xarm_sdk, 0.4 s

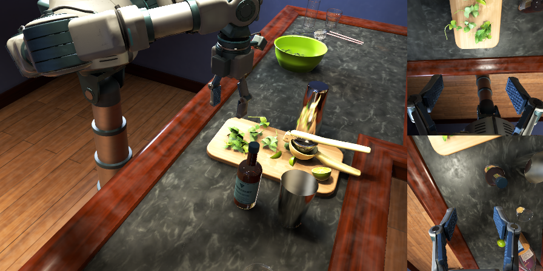R 524 -133 282, 2 1 -100, 99 -17 2, 60. L 443 98 374, 0 0 -100, 0 -100 0, 96. Camera 797 -735 700, -38 70 -61, 86 51 5
right.set_servo_cartesian([524.0, -133.1, 282.0, 179.1, -0.5, 80.3])
right.set_gripper_position(532)
left.set_servo_cartesian([442.5, 98.4, 374.3, -180.0, 0.1, 0.1])
left.set_gripper_position(850)

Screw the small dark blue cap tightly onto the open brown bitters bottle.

finish()
